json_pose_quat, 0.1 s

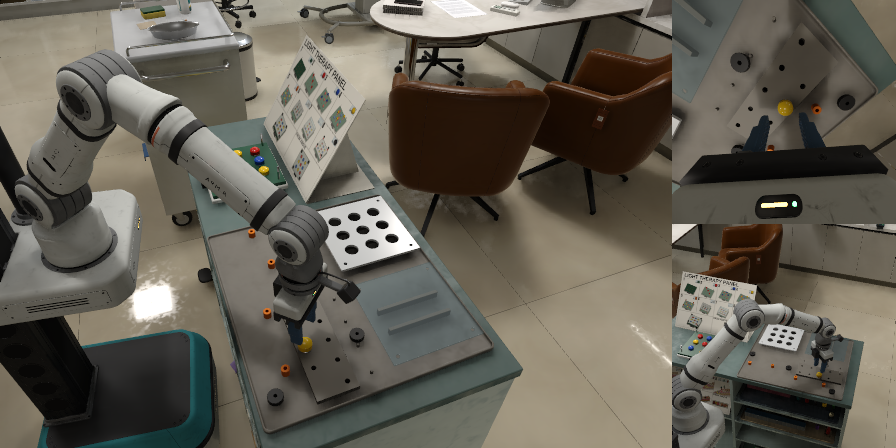R 521 -400 75, 0 1 -100, -59 -81 -1, 42. Base. Camera 452 -918 781, 18 73 -66, 97 -22 1
{"arm": {"position": [0.521, -0.400, 0.075], "rotation": [0.004, -0.951, 0.309, 0.003], "gripper": 0.042}, "base": [0.000, 0.000, 0.000]}

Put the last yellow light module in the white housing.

{"arm": {"position": [0.522, -0.403, 0.071], "rotation": [0.002, -0.951, 0.309, 0.000]}}
